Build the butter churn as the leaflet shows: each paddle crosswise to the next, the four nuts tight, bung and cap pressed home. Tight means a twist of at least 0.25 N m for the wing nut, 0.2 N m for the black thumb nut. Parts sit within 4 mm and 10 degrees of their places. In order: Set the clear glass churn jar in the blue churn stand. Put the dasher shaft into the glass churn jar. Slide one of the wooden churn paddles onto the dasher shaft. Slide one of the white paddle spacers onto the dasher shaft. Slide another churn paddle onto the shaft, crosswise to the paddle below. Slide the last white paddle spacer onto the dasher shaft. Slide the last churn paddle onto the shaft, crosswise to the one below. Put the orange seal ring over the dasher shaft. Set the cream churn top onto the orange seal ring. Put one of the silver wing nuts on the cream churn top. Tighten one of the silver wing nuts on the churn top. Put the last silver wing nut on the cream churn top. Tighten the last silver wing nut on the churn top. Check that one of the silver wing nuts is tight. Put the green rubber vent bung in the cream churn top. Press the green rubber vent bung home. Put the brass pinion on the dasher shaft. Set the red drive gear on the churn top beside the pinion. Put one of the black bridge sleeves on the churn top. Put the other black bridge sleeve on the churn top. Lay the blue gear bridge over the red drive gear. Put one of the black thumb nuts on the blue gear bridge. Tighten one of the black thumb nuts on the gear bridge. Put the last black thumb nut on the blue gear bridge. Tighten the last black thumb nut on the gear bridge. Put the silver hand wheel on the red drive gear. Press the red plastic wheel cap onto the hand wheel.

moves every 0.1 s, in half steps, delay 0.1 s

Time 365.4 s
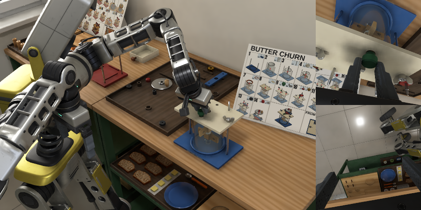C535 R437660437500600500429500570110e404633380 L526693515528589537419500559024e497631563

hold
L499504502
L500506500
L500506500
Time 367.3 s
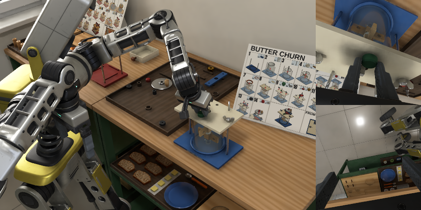C535 R436660437500600500429500570110e404633380 L526696515528588538419500559024e497633563

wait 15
L503508499499500502500
L502518501
L502524501497502501500
L502502501499500502500
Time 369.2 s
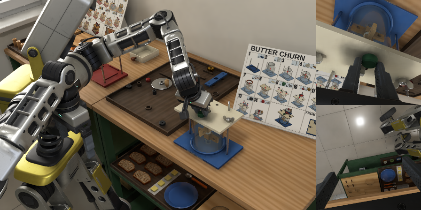C535 R436660437500600500429500570110e404633380 L526696515529588538419501559024e497633563

hold
hold
hold
hold
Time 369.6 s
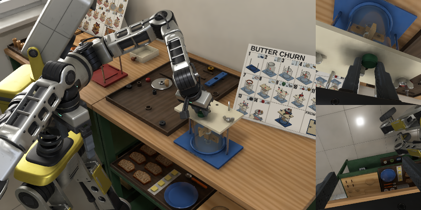C535 R437660437500600500429500570110e404633380 L526696515527588538419499559024e497633563

hold
L502500501498502499500
hold
hold
hold
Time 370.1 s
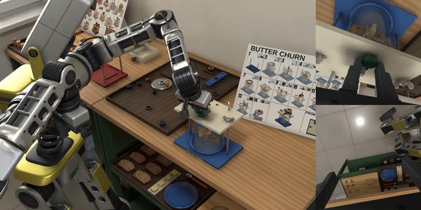C535 R437660437500600500429500570110e404633380 L526696515528589537420500559024e497633564

L500498500
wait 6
L500500500500500500515
L502500501500500500512
hold
L500502500
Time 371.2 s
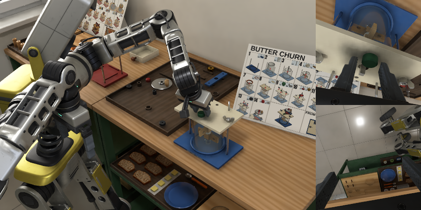C535 R437660437500600500429500570110e404633380 L526696515528589537420500559036e497633564

hold
hold
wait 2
L500482500
L497464503500500500504
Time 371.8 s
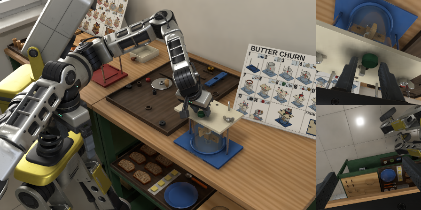C535 R437660437500600500429500570110e404633380 L526695515528589537420500560036e497632564

L491454514
L483456528
L475470546
L465486560500498500500
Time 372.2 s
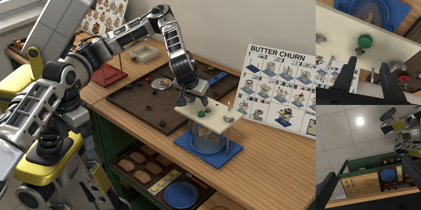C535 R437660437500600500429500570110e404633380 L522686521528589537420500560040e494629571

L459498572e474498571
L457502578499498502505
L457502578
L459502577499496502504
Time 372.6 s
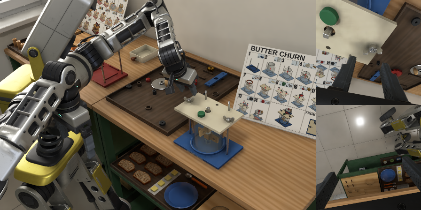C535 R437660437500600500429500570110e404633380 L513685538527589537419501559045e487630588

L466504577
L476510578499498502500
L487514583499496502500
L499518585
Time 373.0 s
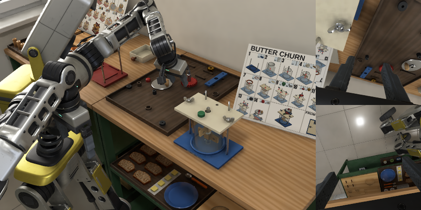C535 R437660437500600500429500570110e404633380 L508687555526590536418501557046e477638606

L505520585500496500500
L508522584500496500500
L510524584
L512524585500496500500
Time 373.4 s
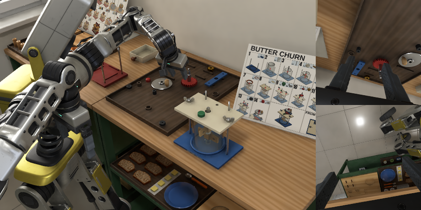C535 R437660437500600500429500570110e404633380 L509692574525590536416501555046e463650618

L515520582499496502500
L521516578499496502500
L531516577500496500500
L542518577500496500500
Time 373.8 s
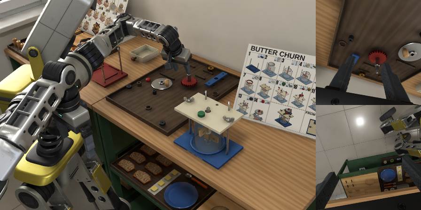C535 R437660437500600500429500570110e404633380 L514697592522590536415500552046e452657623

L547518577500496500500e486516503
L545516576500496500500
R500500500 L542518573498496499500
L540520570498496499500
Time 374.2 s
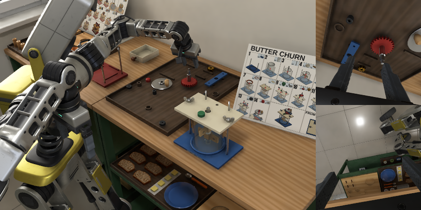C535 R437660437500600500429500570110e404633380 L524701609521591536413500550046e450660624

L540518570500496500500
L544516571500496500500
L544516571498496499500
L544516571
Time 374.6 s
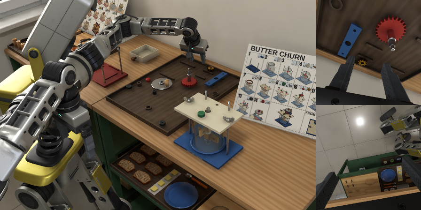C535 R437660437500600500429500570110e404633380 L533705625519592536412500547046e453658623

L545518570498498499500
L544516567498496499500
L538516559498496499500e541476481
L533522550
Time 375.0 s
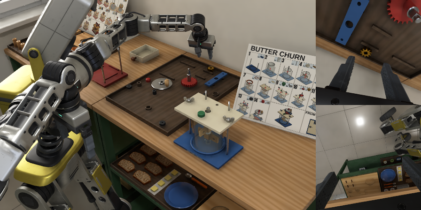C535 R437660437500600500429500570110e404633380 L542709641517592535410500544046e461654620

L526530539
L519538528
L517538519500500500500
L512540513
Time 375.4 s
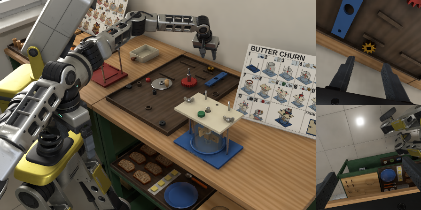C535 R437660437500600500429500570110e404633379 L546717648517592535410500544046e467653616

L509540512
L508540514
L510538514
L512536515
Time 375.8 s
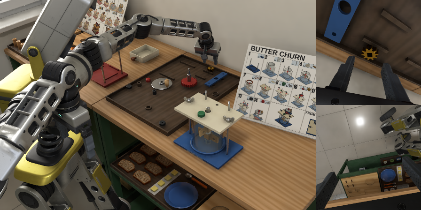C535 R437660437500600500429500570110e404632379 L548726651517592535410500544046e473655612

L510530512
L507522509
L502512505
hold
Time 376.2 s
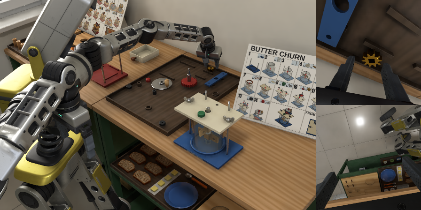C535 R437660437500600500429500570110e404632379 L550731653517592535410500544046e477658608

L500500500
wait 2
L497502501
L495502502500498500500
L495502502
L497504501500498500503
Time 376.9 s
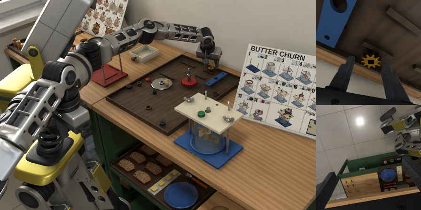C535 R437660437500600500429500570110e404632379 L549731654517592535410500543046e476658609

L499506502
L500506500
L500506500500500500496
L500508500
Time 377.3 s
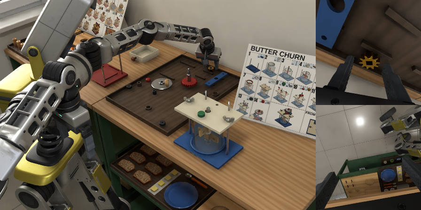C535 R437660437500600500429500570110e404632379 L549732654517592535410500543049e477659608

L500508500
L500506500
L499506502
hold
